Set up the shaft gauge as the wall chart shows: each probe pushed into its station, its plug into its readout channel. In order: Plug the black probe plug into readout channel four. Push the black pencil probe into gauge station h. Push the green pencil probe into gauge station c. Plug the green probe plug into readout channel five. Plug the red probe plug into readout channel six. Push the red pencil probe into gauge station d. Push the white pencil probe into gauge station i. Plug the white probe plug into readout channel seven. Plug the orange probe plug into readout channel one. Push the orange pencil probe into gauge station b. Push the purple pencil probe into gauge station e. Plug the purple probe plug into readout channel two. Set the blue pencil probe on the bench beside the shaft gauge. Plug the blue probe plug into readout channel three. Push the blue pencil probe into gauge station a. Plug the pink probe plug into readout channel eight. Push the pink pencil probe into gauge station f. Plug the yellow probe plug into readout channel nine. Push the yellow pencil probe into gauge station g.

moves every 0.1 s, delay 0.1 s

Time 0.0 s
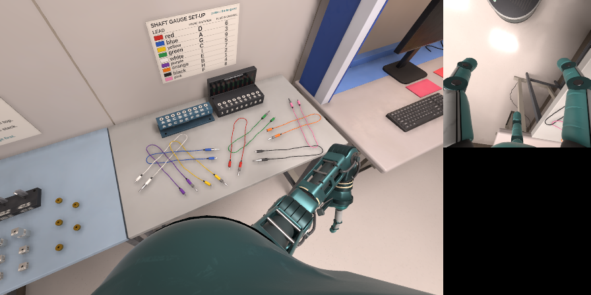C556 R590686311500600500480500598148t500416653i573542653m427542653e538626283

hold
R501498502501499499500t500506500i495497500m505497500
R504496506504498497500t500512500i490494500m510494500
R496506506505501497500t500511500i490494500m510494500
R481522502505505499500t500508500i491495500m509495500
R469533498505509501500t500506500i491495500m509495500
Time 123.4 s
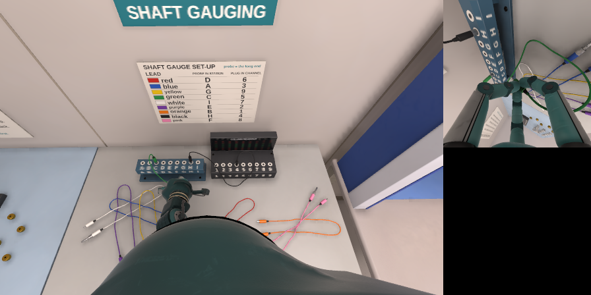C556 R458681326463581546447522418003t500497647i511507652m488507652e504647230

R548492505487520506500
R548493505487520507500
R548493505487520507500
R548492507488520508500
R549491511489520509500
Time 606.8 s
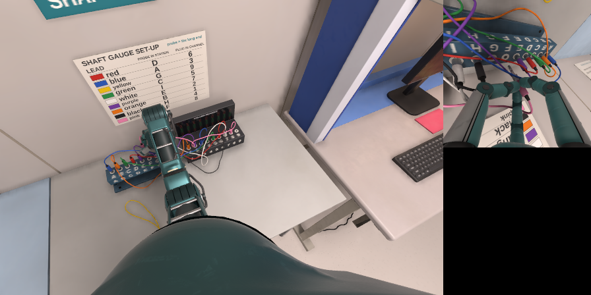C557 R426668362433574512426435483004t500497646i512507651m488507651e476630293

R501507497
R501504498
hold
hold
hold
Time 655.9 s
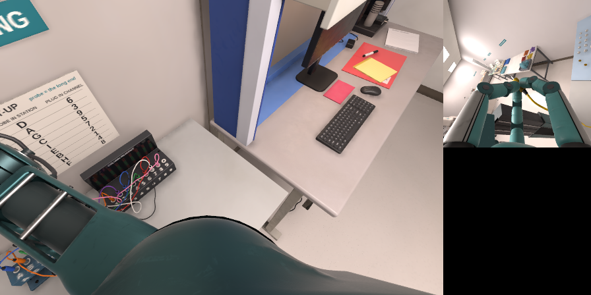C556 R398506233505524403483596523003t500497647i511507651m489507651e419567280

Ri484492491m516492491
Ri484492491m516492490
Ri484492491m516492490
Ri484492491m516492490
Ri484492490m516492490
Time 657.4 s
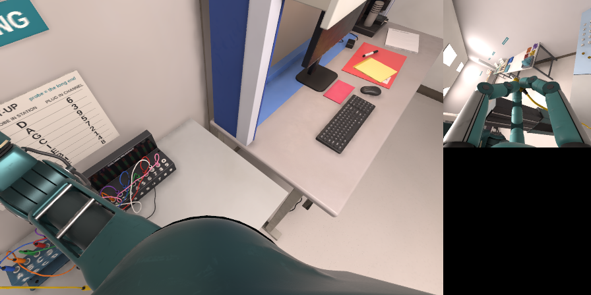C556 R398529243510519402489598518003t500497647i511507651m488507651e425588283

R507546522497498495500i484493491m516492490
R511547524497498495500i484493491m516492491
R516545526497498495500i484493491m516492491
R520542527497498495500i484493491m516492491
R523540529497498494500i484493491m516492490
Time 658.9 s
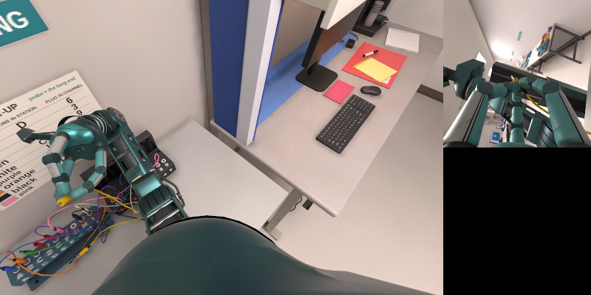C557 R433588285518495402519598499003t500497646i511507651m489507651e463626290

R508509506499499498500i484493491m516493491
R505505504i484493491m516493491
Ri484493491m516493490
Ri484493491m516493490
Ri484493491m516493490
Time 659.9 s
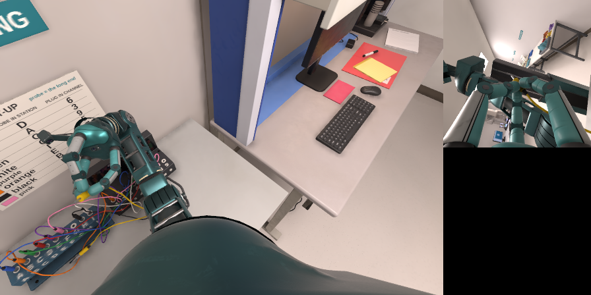C556 R435591287519494402521598498003t500497646i511507651m488507651e465627290

Ri484494490m517493490
Ri484494490m517493490
R501502502501503500500i484494491m517493490
R503506505505508500500i484494491m517493490
R505510511509514501500i484494491m517493490
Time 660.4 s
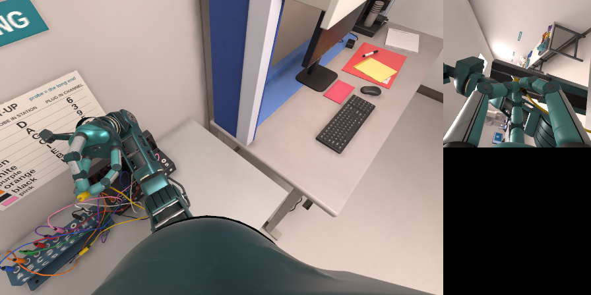C556 R436592288513497401521598500003t500497646i511507651m489507651e466627291

R507515517512520501500i484494491m517493490
R510519523515526501500i484494491m517493490
R512521528517529501500i484494491m517493490
R512522532518530501500i484494491m517493490
R511524535518530501500i484494491m517493490
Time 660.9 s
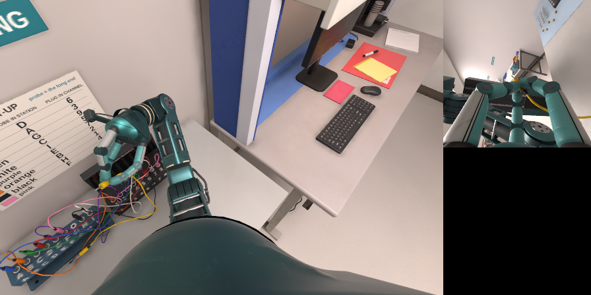C557 R439603301466525409523596517003t500497646i511507651m488507651e480628297

R510526537518530500500i484494491m517493490
R509528540519529500500i483494491m517493490
R507531543522527500500i483494491m517493490
R504535546524525500500i483494491m517493490
R500540548527523499500i483494491m517493490
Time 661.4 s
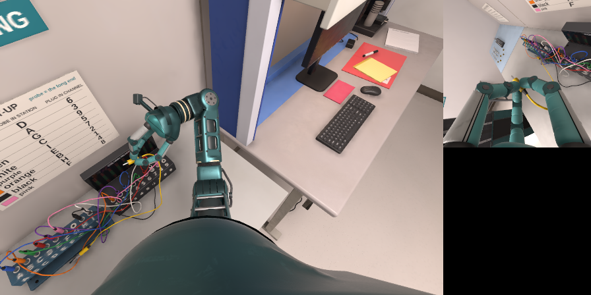C556 R442620325428551453537585537003t500497646i511507651m489507651e493629297

R496545548530518498500i483494491m517493490
R494548546533513497500i483494491m517493490
R493549542534507495500i483494490m517493490
R494549537535502494500i483494490m517493490
R497547532535497494500i483494490m517493490
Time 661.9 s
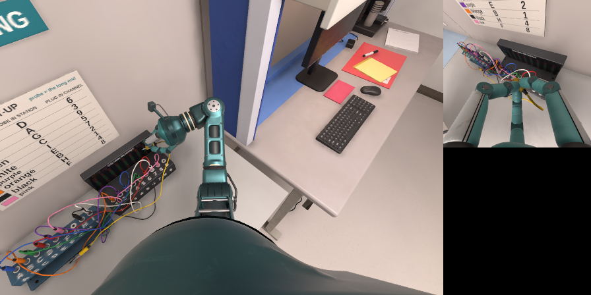C556 R440647351426567506551550570003t500497646i511507651m489507651e494630296

R501545527534493494500i483494491m517493490
R506540522533489494500i483494491m517493490
R510535517532485493500i483494491m517493490
R511531512531483493500t500500501i483494490m517493490
R510526508529480494500i483494490m517493490
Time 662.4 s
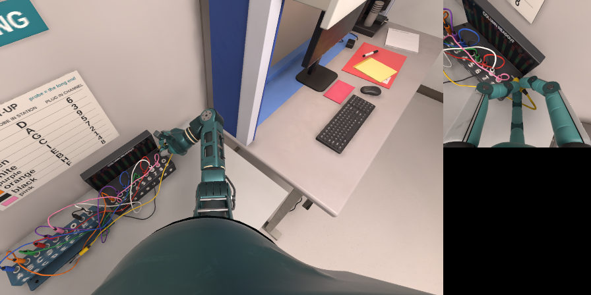C557 R444668363428563530533494594003t500497647i511507651m489507651e494630296

R508520504527478495500i483494491m517493490
R505514502525476495500t500500499i483494491m517493490
R502510500524475494500i483494491m517493490
R499506499523474494500i483494490m517493490
R496503499522473494500i483495491m517493490
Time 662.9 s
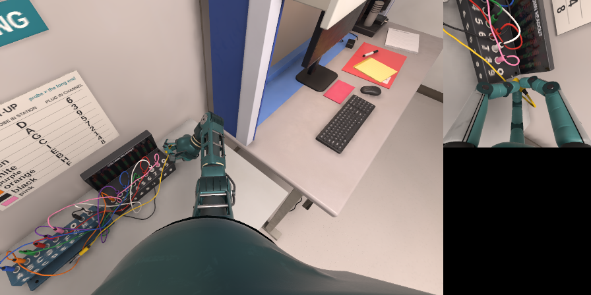C557 R446676363421557523488449585003t500496646i511507651m489507651e493627299

R494500499521472494500t500501500m515491491
R493498498520472494500
R492496499519472493500
R491496499519471493500
R492495500518471493500
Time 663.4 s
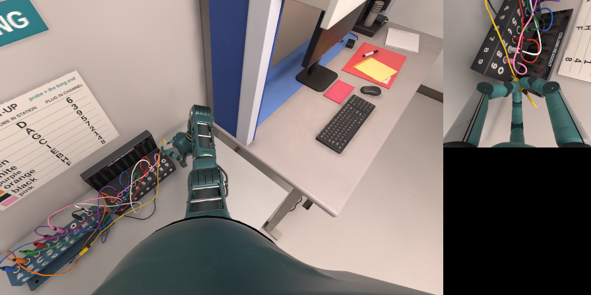C557 R442675362421561502445428542003t500497647i511507651m488507651e488623303

R492495501517471492500
R493496501516472491500
R494498502514474492500
R496503502511479493500
R498510501508484494500
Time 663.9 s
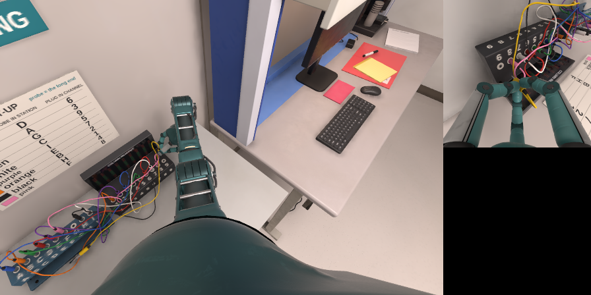C556 R439674363434574484427432490003t500497647i511507651m488507651e481619306

R499516500506489496500
R499516501503495498500
R500512500
R500505500
hold
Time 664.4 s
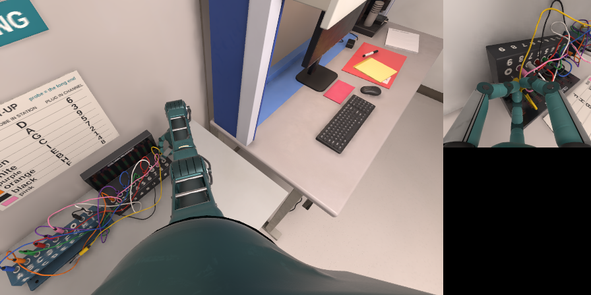C557 R439681363439577481426436479003t500497647i511507651m488507651e479618307

R500500500
hold
Rt500501499
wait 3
Rt500501500
hold
hold
R500503500
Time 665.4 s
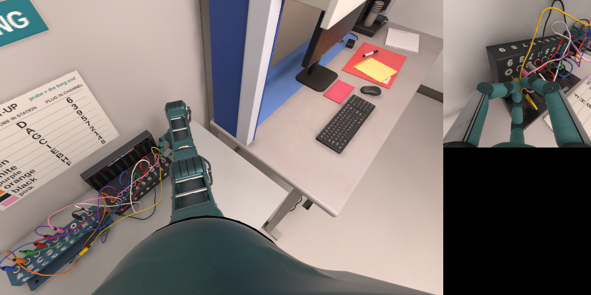C556 R439681363439577481426436479003t500497647i511507651m488507651e479618307

R500506500501499501500
R500506500
R500505500500500500500i485492491
R500504500i485492491
R500504500i485492491
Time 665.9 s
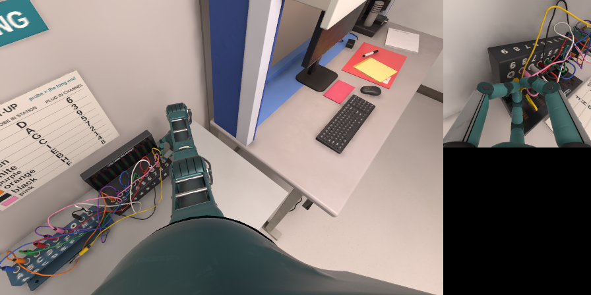C556 R439684363439577481427436478003t500497647i511507651m488507651e479617307

R500504500i485492491
R500504500i485492491
R500504500i485492491
R500504500i485492491
R500504499i485492491
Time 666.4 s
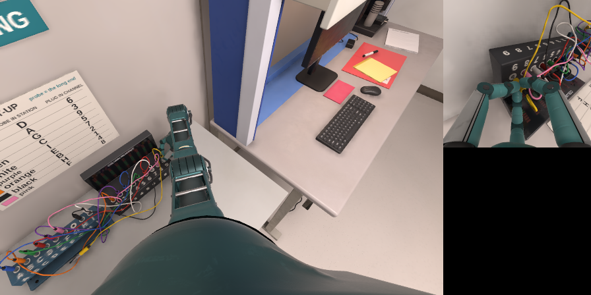C556 R439685363438577481427436478003t500497646i511507651m488507651e479616308

R500504499i485492491
R500505499i485492491
Ri485492491
Ri485492491
R500503500i485492491
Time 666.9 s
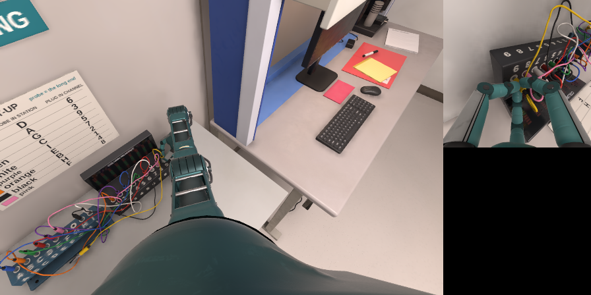C556 R439686363438576481427436478003t500497646i511507651m488507651e479616308

Ri485492491
Ri485492491
Ri488494494m512494494
R500501499i496498498m504498498
R499500499500500499500t500499500i501500500m499500500
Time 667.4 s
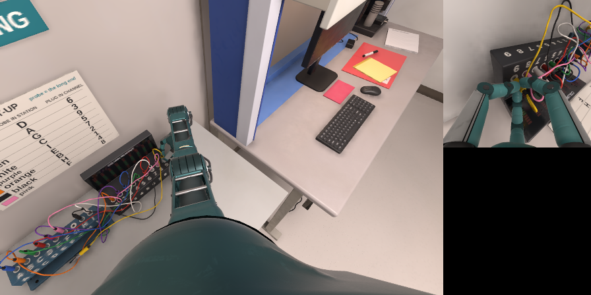C556 R439686363438577481427436478004t500497646i512507651m488507651e479616308

R499500499501500495500t500498500
R498499499503500491500t500497500i501501499m499501499
R497498499504500489500t500497500i502501499m499501499
R496498499503500489500t500496501i503502500m497502500
R496498499503500489500i503502500m497502500
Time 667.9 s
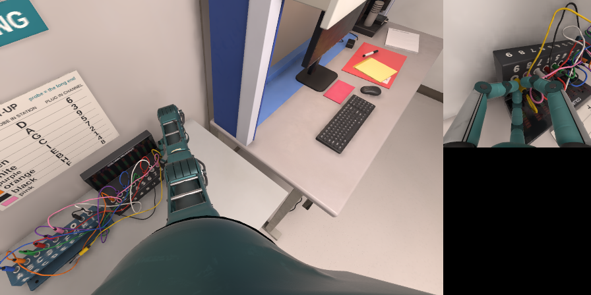C556 R439686362451586485418449475011t500493647i515508651m485509651e474618305

R496498499504500489500t500497501
R495499498504500489500t500493503i501501501m499501501
R494499498503500490500t500492503
R496499499502500494500t500493503
Rt500495502
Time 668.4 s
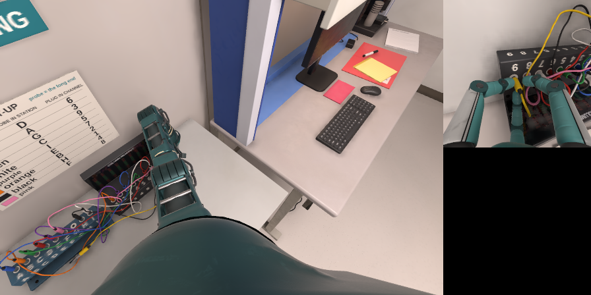C556 R437685362467594491410465473020t500484650i517510652m483510652e468617303

R500500500i501500500
Rt500497501m499500500
Rt500498501i501501501
hold
hold
Rt500504500i496497500m504498500
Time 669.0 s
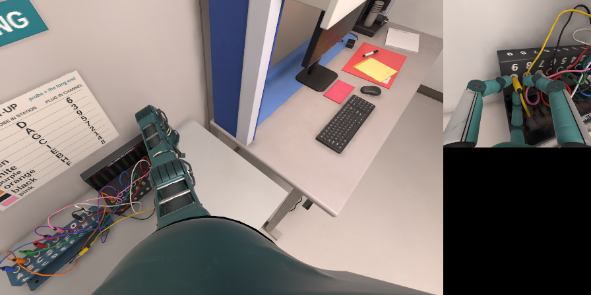C556 R437685362467594491410466473025t500480652i518510653m482510652e468617303

Rt500505500
Rt500505500i495497500m504498500
Rt500505500i495497500m504498500
Rt500505500i495497500m504498500
Rt500499500i495497500m504498500
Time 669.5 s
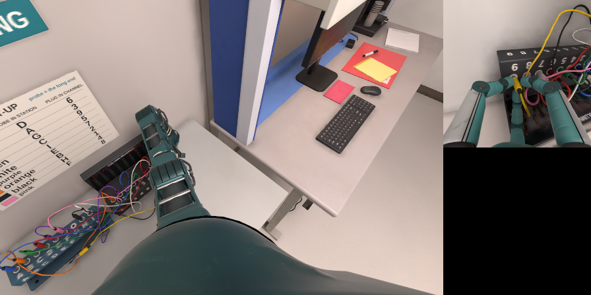C557 R437685362467594491410466473012t500486653i512507653m487508652e468617303

Rt500502499i497498498m502499499
Rt500514493i483490489m516491490
Rt500525486i470483477m529483478
Rt500531479i463479466m536479468
hold
